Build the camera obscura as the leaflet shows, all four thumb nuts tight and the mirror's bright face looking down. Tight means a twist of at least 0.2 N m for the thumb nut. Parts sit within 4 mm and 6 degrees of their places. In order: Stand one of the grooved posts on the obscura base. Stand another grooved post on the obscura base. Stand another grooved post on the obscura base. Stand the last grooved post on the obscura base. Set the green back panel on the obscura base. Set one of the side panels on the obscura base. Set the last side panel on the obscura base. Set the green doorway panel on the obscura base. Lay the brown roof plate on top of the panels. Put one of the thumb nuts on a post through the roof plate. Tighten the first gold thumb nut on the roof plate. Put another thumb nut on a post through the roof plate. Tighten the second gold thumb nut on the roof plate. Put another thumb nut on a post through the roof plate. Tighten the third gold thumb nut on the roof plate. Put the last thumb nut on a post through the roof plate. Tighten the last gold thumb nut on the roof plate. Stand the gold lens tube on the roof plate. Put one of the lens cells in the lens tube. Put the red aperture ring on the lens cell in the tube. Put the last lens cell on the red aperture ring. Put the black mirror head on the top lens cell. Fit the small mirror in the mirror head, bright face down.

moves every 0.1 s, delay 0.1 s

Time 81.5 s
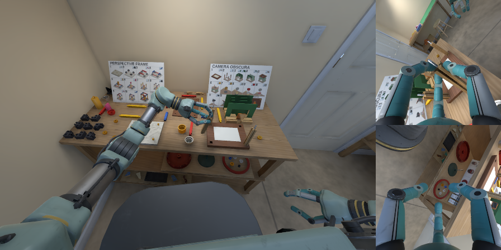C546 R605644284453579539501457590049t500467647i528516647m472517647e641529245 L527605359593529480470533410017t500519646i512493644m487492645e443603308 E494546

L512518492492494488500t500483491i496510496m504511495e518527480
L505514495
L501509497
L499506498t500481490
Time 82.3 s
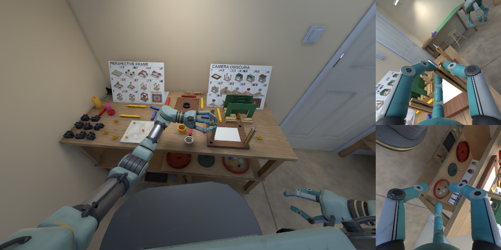C546 R605645284453579539501457590049t500467647i528516647m472517647e641529245 L533612357598510485483526405017t500520646i513493645m486492645e450615300 E494546

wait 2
L499499499500499501500
L498499498499498502500
L498500498499497503500
L497500498499496503500
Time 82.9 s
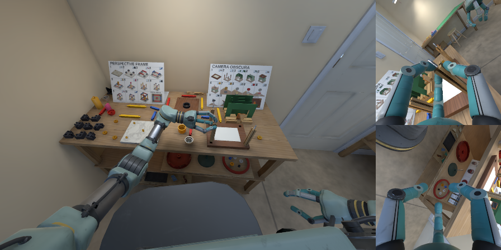C546 R605645284453579539501457590049t500467647i528516647m472517647e641529245 L533612357598511486484525405017t500520646i513493645m486492645e450615300 E494546

L498501498499497502500
L499502498
L499502498
hold
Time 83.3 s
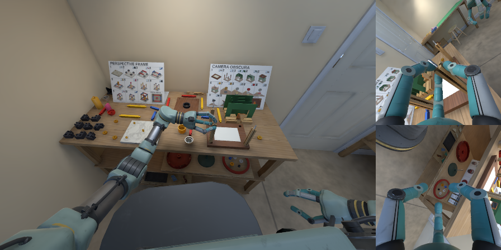C546 R605644284453579539501457590049t500467647i528516647m472517647e641529245 L532613357599513489486524404017t500520646i513493645m486492645e449617299 E494546

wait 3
L498499498
L498500498
L499502498
L500505499
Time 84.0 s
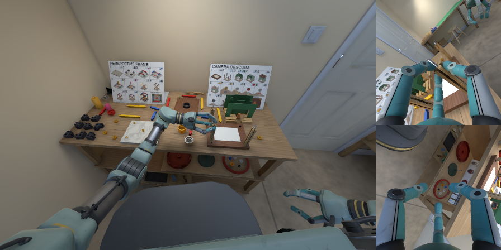C546 R605645284453579539501457590049t500467647i528516647m472517647e641529245 L532614357599513489486524404017t500520646i513493645m486492645e448617298 E494546

L500508499
hold
hold
Lt500481490i493513494m507513494
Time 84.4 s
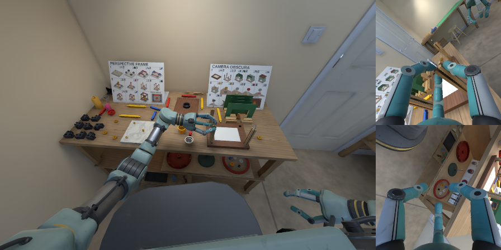C546 R605644284453579539501457590049t500467647i528516647m472517647e641530245 L532615357599513489486524404017t500519646i513492645m487492645e449617298 E494546

L499503499t500479489i490514493m509515493
Lt500477488i488516491m511516492
hold
L499501499m510516491
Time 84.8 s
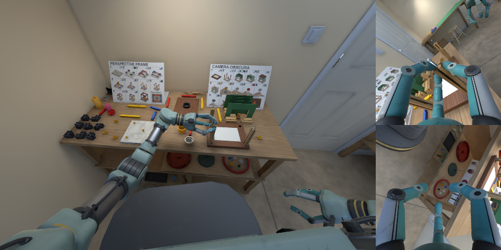C546 R605645284453579539501457590049t500467647i528516647m472517647e641530245 L532615357599513489486524404017t500519646i513493645m487492645e449617298 E494546

L499497499i489515491m509516491
L499494499
L499493499
L499492498t500479489i493514493m506514493
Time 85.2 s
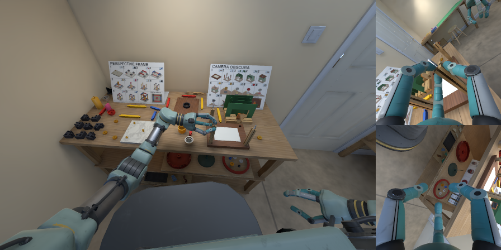C546 R605645284453579539501457590049t500467647i528516647m472517647e641530245 L532615357599513489486523404017t500519646i513493645m487492645e449617298 E494546

Lt500483492i496510496m504511496
hold
hold
Lt500481491m504511495
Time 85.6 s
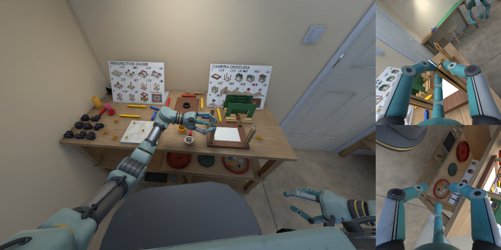C546 R605644284453579539501457590049t500467647i528516647m472517647e641529245 L532614357599513489486524404017t500520646i513493645m487492645e448617298 E494546

hold
hold
L499499500
L500500500
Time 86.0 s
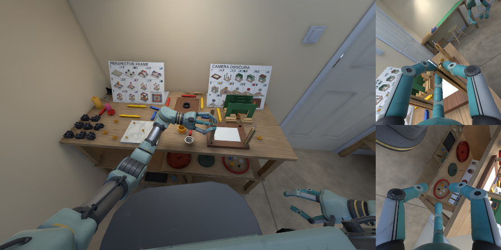C546 R605644284453579539501457590049t500467647i528516647m472517647e641529245 L532614357599513489486524404017t500520646i513493645m486492645e448617298 E494546

L499501500
L499502499
L499505498
L499507498
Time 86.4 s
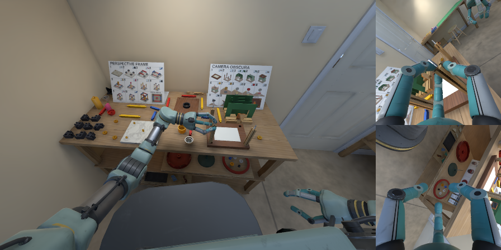C546 R605645284453579539501457590049t500467647i528516647m472517647e641529245 L532614357599513489486524404017t500520646i513493645m486492645e448617298 E494546

L499506498
Li494512495m506512495
Lt500480490i491514493m507514494
Lt500478488i489515491m509516492
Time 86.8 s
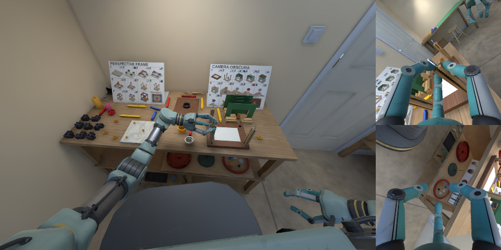C546 R605644284453579539501457590049t500467647i528516647m472517647e641530245 L532615357599513489486524404017t500519646i514493645m487492645e449617298 E494546

Li488515490m510516491
hold
L499501499
L499497499
L499494499
L499492499t500477487i489515491m509517491
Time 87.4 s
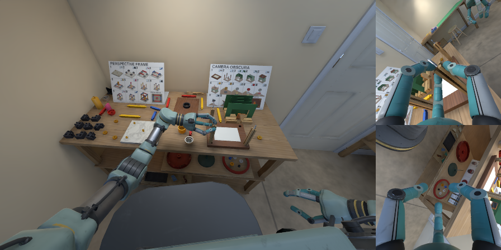C546 R605645284453579539501457590049t500467647i528516647m472517647e641530245 L532615357599513489486524404017t500519646i513493645m487492645e449617298 E494546

L499492499t500480489i493513494m506515494
Lt500483491i496510496m504512495
hold
hold
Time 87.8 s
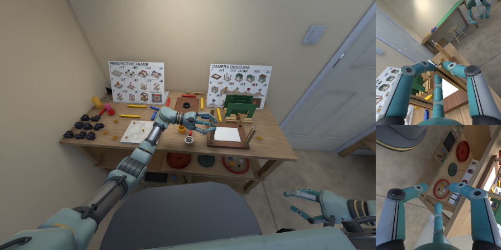C546 R605645284453579539501457590049t500467647i528516647m472517647e641529245 L532614357599513489486524404017t500520646i513493644m487492645e448617298 E494546

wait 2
L499499499
L499500499
L499502499
L499505498
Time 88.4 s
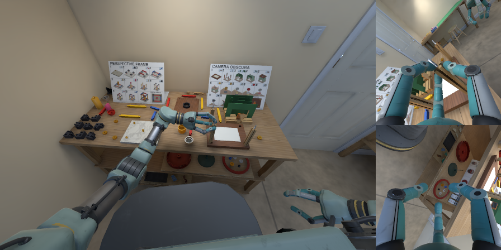C546 R605644284453579539501457590049t500467647i528516647m472517647e641529245 L532614357599513489486524404017t500520646i513493644m487492645e448617298 E494546

L500507498
L500506498
hold
Lt500481490i493512494m506513494
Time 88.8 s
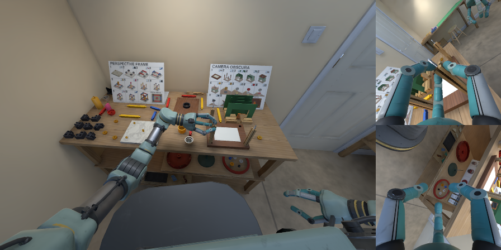C546 R605644284453579539501457590049t500467647i528516647m472517647e641530245 L532615357599513489486524404017t500519646i513493645m487492645e448617298 E494546

Lt500479489i490514492m508515493
Lt500477488i488515491m510516491
hold
L499500499
L499496500
L499493500
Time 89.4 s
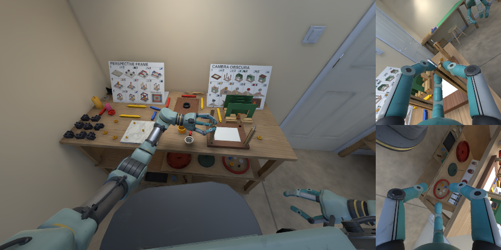C546 R605645284453579539501457590049t500467647i528516647m472517647e641530245 L532615357599513489486524404017t500519646i513493645m487492645e449617298 E494546

L499492500
L499492499t500480489i493513494m506515494
Lt500483492i496510496m504512496
hold
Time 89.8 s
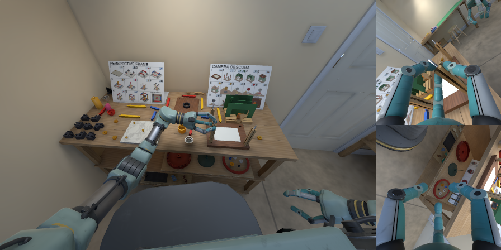C546 R605645284453579539501457590049t500467647i528516647m472517647e641529245 L532614357599513489486524404017t500519646i513493645m487492645e448617299 E494546

hold
Lt500482491
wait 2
L501499498
L503500498
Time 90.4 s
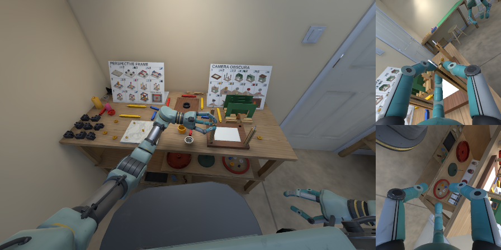C546 R605644284453579539501457590049t500467647i528516647m472517647e641529245 L532614357599513489486524404017t500520646i513493645m486492645e448617299 E494546

L503501499
L502502499
L500504499
L499506499
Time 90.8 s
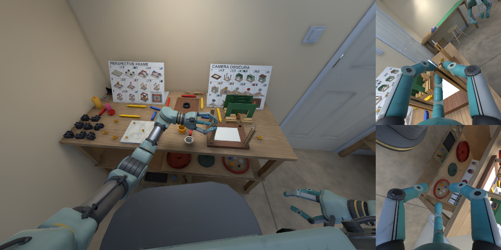C546 R605645284453579539501457590049t500467647i528516647m472517647e641529245 L533614357599513489486524404017t500520646i513493645m486492645e449617299 E494546

L499506499
hold
hold
hold
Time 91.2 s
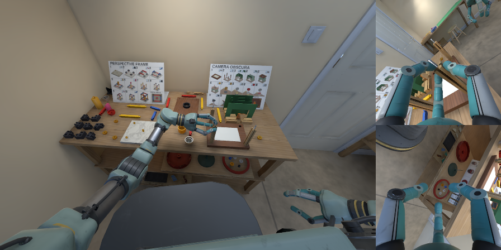C546 R605645284453579539501457590049t500467647i528516647m472517647e641529245 L533616357599513489486524404017t500520646i513493645m486492645e449617298 E494546

hold
R500487498501501500500 L499501499
R503474497502502500500t500504500i497498500m503498500 L499503499
R513457494505505500500t500505498i494496498m506496498 L499505499
R524446490508509500500t500503500i498498500m503498500 L499505498t500486493i496506497m505506496
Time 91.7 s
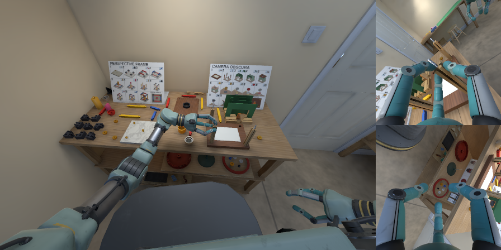C546 R605640284453579540503456590046t500469647i527516646m473516647e640527244 L533617357599513489486524404017t500520646i513493645m486492645e449617298 E494546

R537443485511515500500t500505499i494496498m507496498 Lt500495498i499503499m501503499
R547445481513519501500t500511497i488493495m513493495 L498501498t500501500i501500500m499500500
R554453477515522503500t500499501i501501501m499501501 L492498499t500502500i502500500m498500500
R557460475515524504500 L484497500t500503500i503499500m497499500
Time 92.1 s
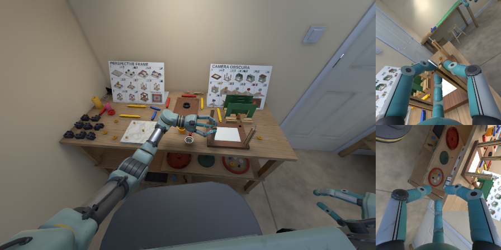C546 R618623280461573556517446583025t500478644i518510643m483510644e633512236 L533619357599513489486524404020t500522647i513492645m486491646e450617298 E494546

R560466475514525506500t500493502 L473495502t500503500i504498500m496498500
R562471476511527507500m496502501 L463492502501501500500t500504500i506497501m494497501
R564476476508528508500e498505479 L452485500505507502500t500510500i512493501m488493501e470486511
R563481476504528509500e500505486 L446479497511514505500t500508500i511494501e465472520
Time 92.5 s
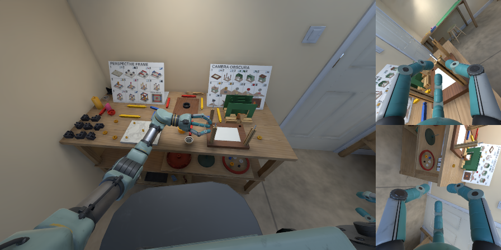C546 R638612273475562575542437566041t500471647i525514647m476514647e630508225 L525618358598514489486524404030t500526647i518490645m481489646e444617298 E494546

R555486478501525508500e501505494 L440477494518521509500i508495501e460458527
R543491482499520507500 L437479492523524512500e458450528
R527495489499513504500 L435482490527525514500
R513497494 L435485488529524515500
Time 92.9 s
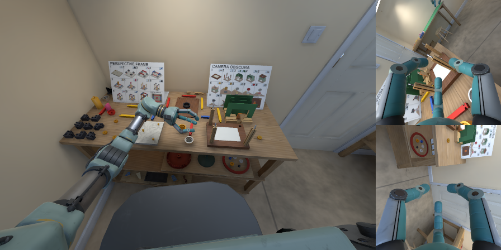C546 R654608267489559580561441552042t500471647i525514647m475515647e630509222 L508612357594524475467537413049t500533647i527484646m472484647e432607305 E494546

L437487486530523517500
L439489484530521518500
R499498499500500500500 L444490485530520520500
L448491485529519521500
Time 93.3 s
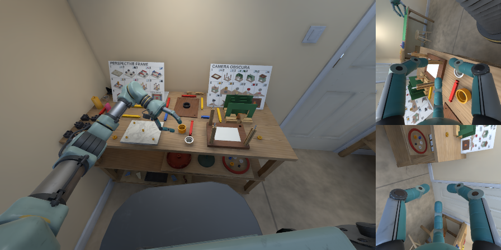C546 R658607266493559580565442549042t500471647i525514647m475515647e630509222 L485608352577554465437554444049t500533647i528484646m472484647e417593308 E494546

R499499499 L452491486529519523500
L454492485528518524500
L457493485526519524500
L459494485525520525500
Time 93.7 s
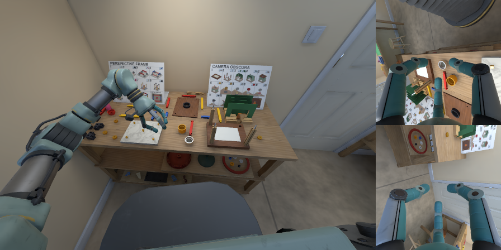C546 R658607266493559580565442549042t500471647i525514647m475515647e630509222 L471607348556578472417549473049t500533647i528484646m472484647e403580307 E494546

L462496485523522525500
L465498485521524525500
L468501486519527524500
L470503487517528522500
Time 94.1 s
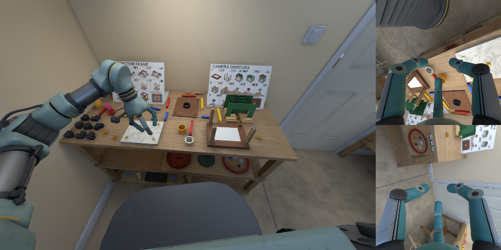C546 R658607266493559580565442549042t500471647i525514647m475515647e630510222 L458607344527595486404527505049t500533647i528484646m472484647e394569304 E494546

L475506489513526517500
L480508491509521512500
R499498499 L487507494505513507500
hold
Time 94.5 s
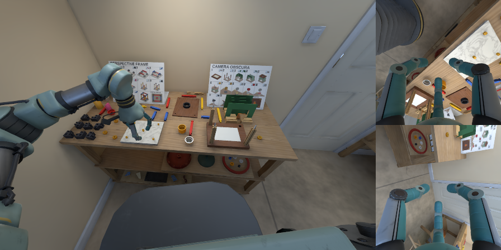C546 R658607266493559580565442549042t500471647i525514647m475515647e630510222 L448609341503600498407504536049t500533647i528484646m472484647e390561302 E494546

hold
hold
hold
L500499499500500500500 B500500502
B501499507
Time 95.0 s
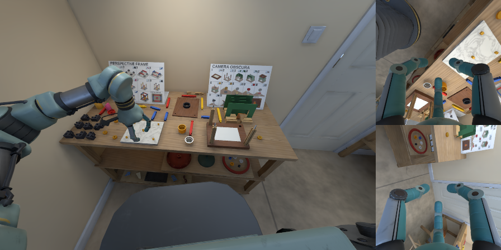C546 R658607266493559580565442549042t500471647i525514647m475515647e630509222 L447610341500600500409500541049t500533647i528484646m472484647e389561301 E494546

B502497514
L499499499 B504495522
B505494530
B506492538
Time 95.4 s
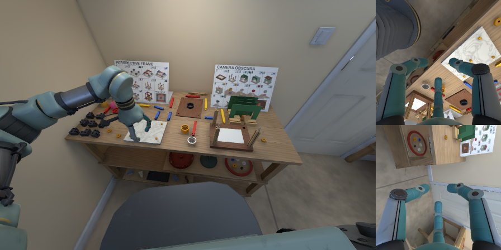C546 R658607266493559580565442549042t500471647i525514647m475515647e630510221 L447610341500600500409500541049t500533647i528484646m472484647e390561303 E494546

B507491545
B508489552
B509488558
B510487564
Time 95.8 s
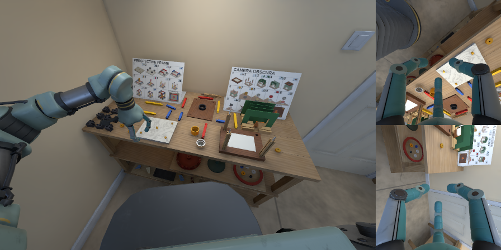C546 R658607266493559580565442549042t500471647i525514647m475515647e630510223 L447610341500600500409500541049t500533647i528484646m472484647e389561301 E494546

B511487570
B512486575
B513484579
B514483582
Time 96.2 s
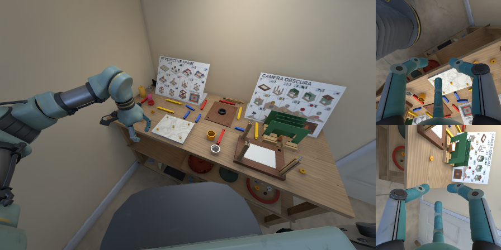C546 R658607266493559580565442549042t500471647i525514647m475515647e629510218 L447610341500600500409500541049t500533647i528484646m472484647e391561304 E494546

B514483586
B514483588
B514483589
B515483590
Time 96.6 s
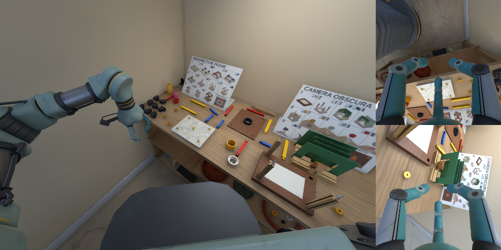C546 R658607266493559580565442549042t500471647i525514647m475515647e629509218 L447610341500600500409500541049t500533647i528484646m472484647e390561304 E494546

B515483591
B515482590
B514482588
B514483587
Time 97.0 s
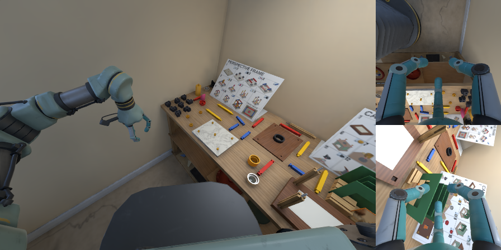C546 R658607266493559580565442549042t500471647i525514647m475515647e629509218 L447610341500600500409500541049t500533647i528484646m472484647e391561304 E494546

B514484584
B513484581
B512485576
B512486572
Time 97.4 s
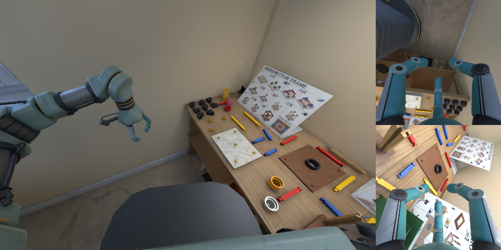C546 R658607266493560580565442549042t500471647i525514647m475515647e629509218 L447610340500600500409500541049t500533647i528484646m472484647e390561303 E494546

B511487566
B510488561
B508489555
B508490548
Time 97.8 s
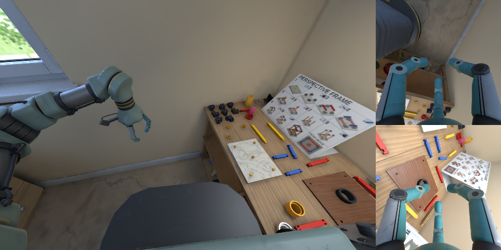C546 R658607266493560580565442549042t500471647i525514647m475515647e629509219 L447610340500600500409500541049t500533647i528484646m472484647e390561303 E494546

B506492540
B505494533
B504495526
B503496518
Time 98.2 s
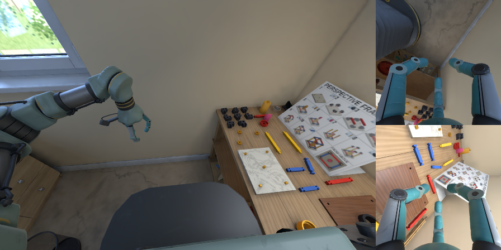C546 R658607266493560580565442549042t500471647i525514647m475515647e630509221 L447610340500600500409500541049t500533647i528484646m472484647e389561302 E494546

B501498509
hold
hold
hold
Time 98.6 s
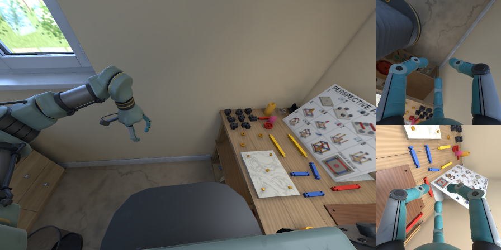C546 R658607266493559580565442549042t500471647i525514647m475515647e630509222 L447610340500600500409500541049t500533647i528484646m472484647e389561301 E494546

hold
hold
E498500
E485498
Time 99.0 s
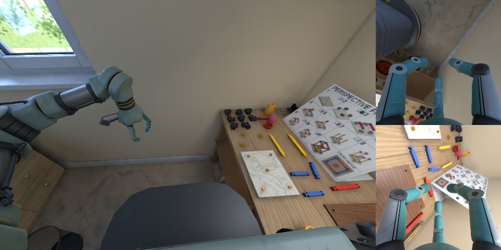C546 R658607266493559580565442549042t500471647i525514647m475515647e630509222 L447610341500600500409500541049t500533647i528484646m472484647e389561301 E494546

E459494
E426489
E392484
E365480
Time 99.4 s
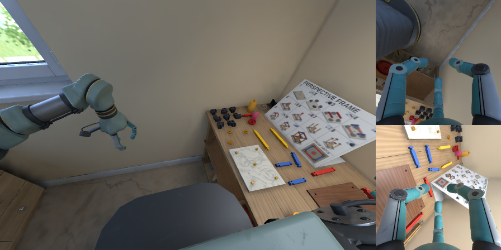C545 R650608292479559578556442559042t500471647i525514647m475515647e630510245 L429610329500600500403500524049t500533647i528484646m472484647e379561280 E484545

E346477
E339476
E344477
E360479
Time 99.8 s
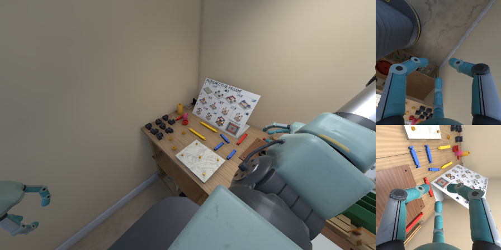C540 R587609366438559551511442581042t500471647i525514647m475515647e598512316 L385612269500600500407500464049t500533647i528484646m472484647e373563200 E449539

E387483
E421488
hold
hold
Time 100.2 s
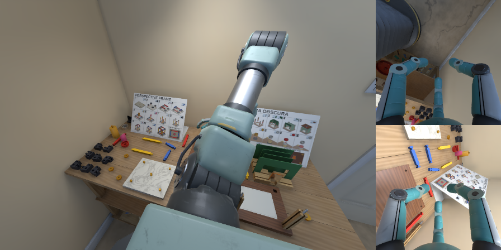C536 R521611389422559520476442578042t500471647i525514647m475515647e553513349 L380613216500600500431500428049t500533647i528484646m472484647e397565148 E424536

hold
hold
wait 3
R506498508500503498500
R512500518499506494500
